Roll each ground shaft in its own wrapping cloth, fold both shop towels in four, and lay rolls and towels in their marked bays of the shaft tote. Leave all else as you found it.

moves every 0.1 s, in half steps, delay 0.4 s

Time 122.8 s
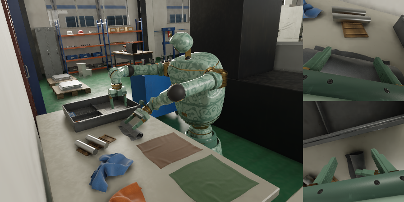C519 R437613560500600500584500554080e450565631 L456631524424544452447501585100e527573493

hold
hold
hold
L503500501
L503502501
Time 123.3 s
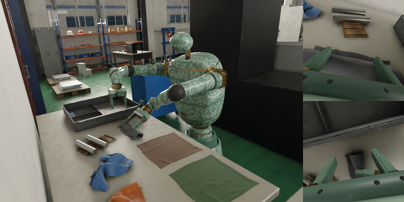C519 R437613560500600500584500554080e450565631 L456631524424544452447501585100e527573493

L495506498
L489508494
L486510491
L483508489
L483510489
L483510489
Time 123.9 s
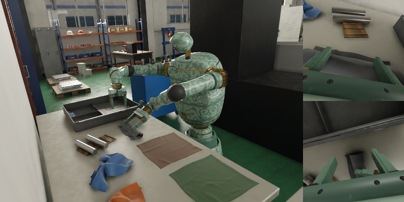C519 R438613560500600500584500554080e450565631 L455632524424544452447502585100e527573493

L485512489
L485514489
L485514489
L485514489
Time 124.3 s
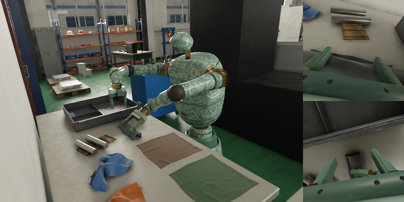C519 R438613560500600500584500554080e450565631 L452633521424543451447502585100e527574493

L483514489
L483514489
L485512489
L485510489
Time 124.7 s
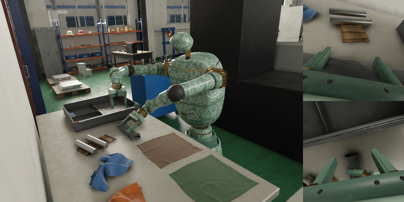C519 R438613560500600500584500554080e450565631 L448634519424543451447502585100e526574494

L483510489
L483512489
L483512489
L485512489
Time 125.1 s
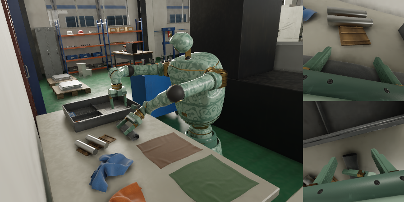C519 R437613560500600500584500554080e450565631 L444635517424544452447502585100e526575494

hold
L499508498
hold
hold
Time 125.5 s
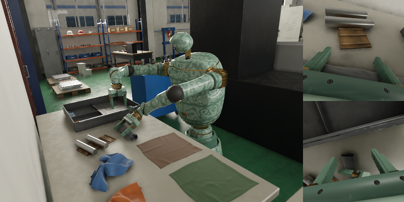C519 R437613560500600500584500554080e450565631 L440636514424544452447502585100e525575495

L499502498
hold
L497502497
hold
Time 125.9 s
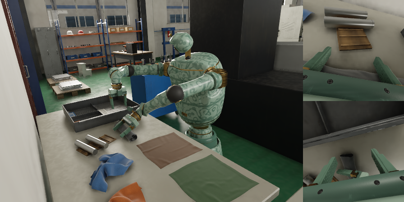C519 R438613560500600500584500554080e450565631 L439636514424544452447501585100e525575496

L497498499
L497494499
L497488499
L499482498
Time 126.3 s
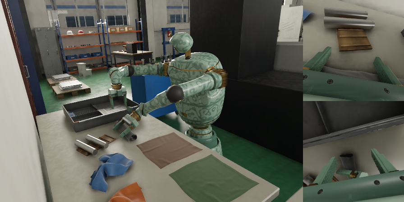C519 R437613560500600500584500554080e450565631 L439637513424544452447501585100e525575496

L500486500
hold
L500498500
hold
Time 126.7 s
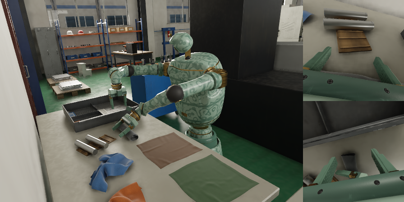C519 R437613560500600500584500554080e450565631 L438635513424544452447501585100e525575496

hold
hold
R503498501500500500488 L509488501501500497460
L519476499504500494460
L532464499506500493460
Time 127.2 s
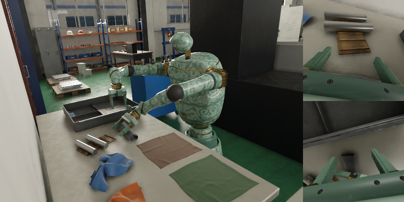C519 R437613560500600500584500554080e450565631 L438634513424544452447501585100e525574495

R502500499 L542458497507500491470
L550460496511496489500
R502502499 L557464493515494488500
R501500497 L566470487519490488500
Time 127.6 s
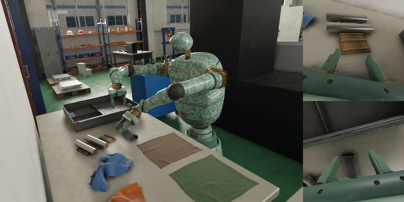C519 R438613560500600500584500554068e450565632 L440631513425547453447501585060e526572494

R502500495 L570474482522488490500e542462460
R502500493 L575480478522486490500
R501500491 L579482476522486490500
R502500489 L580484474522486490500
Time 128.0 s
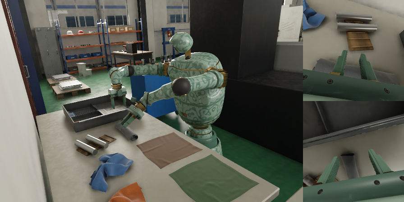C519 R438614560500600500584500554068e450565631 L451623511430556455445498583030e532564486

R503500486 L578484474523488487500
R502500484 L576486475523488487500
R502500484 L570486477522486490500
R504500483 L564488482522484490500
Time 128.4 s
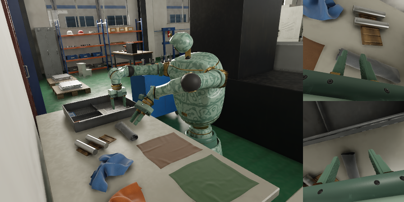C519 R438614558500600500584500553068e450565630 L467619507439568459437489577030e542557477

R506500483 L558490484522484490500
R505502479 L554490485522480490500
R507504474 L551490487519476488500
R509504467 L547490488519474488500
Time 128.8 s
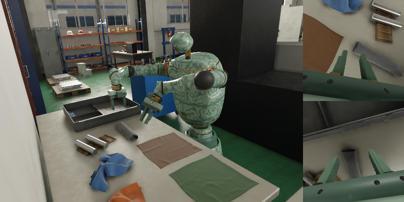C519 R438614555500600500584500554068e451565627 L482615502448578466429483569030e556553469

R511504462 L547492488520472490500
R511506457 L545492489520472490500
R515508456 L543492490520474490500
R515508456 L538492492520474490500
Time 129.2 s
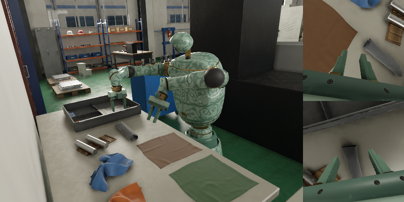C519 R439615550500600500584500554068e452566622 L493613499458586471419479555030e565550465

R515508456 L536494495519474488500
R515508456 L535494495517474489500
R516508457 L533496496518474491500
R518508463 L531498497518474491500
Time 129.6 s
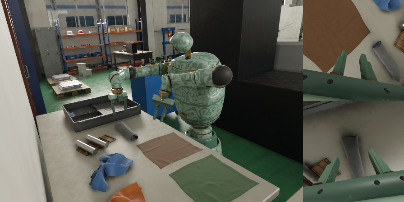C519 R442616541500600500584500554068e454566613 L502612496469592477409478535030e573548463

R518508468 L531498497517474489500
R514508471 L529498497515472488500
R513508473 L527500498512472487500
R514510475 L525500499512472487500
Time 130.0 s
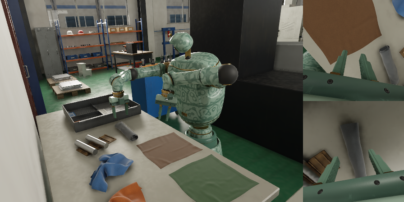C519 R445618532500600500584500554068e458567604 L508611495479597485403482514030e578547462

R514510475 L523500500512472487500
R514508480 L521500498510474488500
R512506482 L517498500509478490500
R508504488 L511498500506484493500
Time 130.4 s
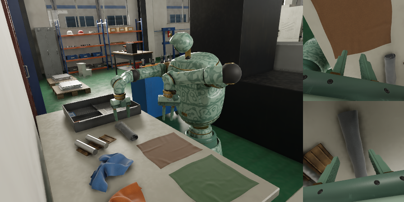C519 R448620525500600500584500553068e462568597 L514611494490599492401490492030e582546462

R505504492 L509500501504490494500
hold
R502500499
hold
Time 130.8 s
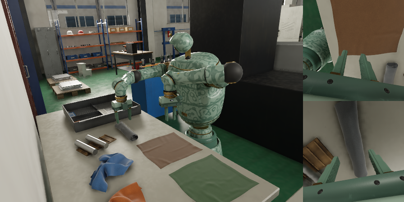C519 R450622521500600500584500554068e465569592 L518611494499600498403498475030e583545462

hold
R501506502
R501514502 L501498502500498500500
R503520501
R503526501
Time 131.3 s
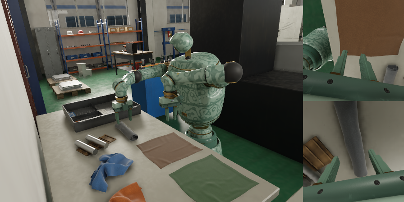C519 R451623520500600500584500554068e466569591 L519611494501600500404501472030e583545462

R503530501
R501534502
R501536502499500498500
R503536501
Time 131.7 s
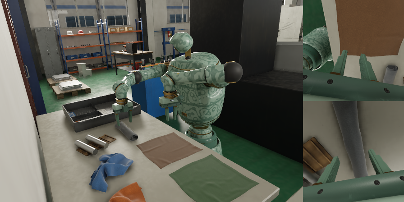C519 R451626520500600500584500554068e466571591 L519611494501600500404501471030e583545462

R502532499
R500526500
R501520502
R501514502
